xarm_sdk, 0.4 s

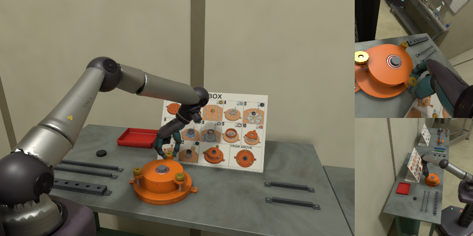R 561 -133 87, 0 0 -100, -45 89 0, 22, tips 14 28 124, 24 65 125, 6 65 125, -10 40 64, -21 39 58. Base. Camera -298 -445 586, 89 29 -36, 30 -95 -1
arm.set_servo_cartesian([561.2, -133.2, 86.8, -179.8, -0.1, -153.2])
arm.set_gripper_position(193)
arm.move_thumb(14.0, 28.0, 123.8)
arm.move_index(23.7, 64.8, 125.1)
arm.move_middle(6.2, 64.9, 125.1)
arm.move_ring(-10.0, 40.4, 64.4)
arm.move_little(-21.4, 39.1, 58.0)
base.move(0.0, 0.0, 0.0)

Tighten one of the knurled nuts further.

arm.set_servo_cartesian([561.0, -133.6, 87.9, -180.3, 0.2, -213.9])
arm.set_gripper_position(55)
arm.move_thumb(18.0, 52.6, 114.7)
arm.move_index(21.7, 52.8, 120.8)
arm.move_middle(5.6, 52.7, 119.8)
arm.move_ring(-10.0, 40.4, 61.3)
arm.move_little(-20.4, 40.2, 55.0)
base.move(0.1, 0.1, 0.0)
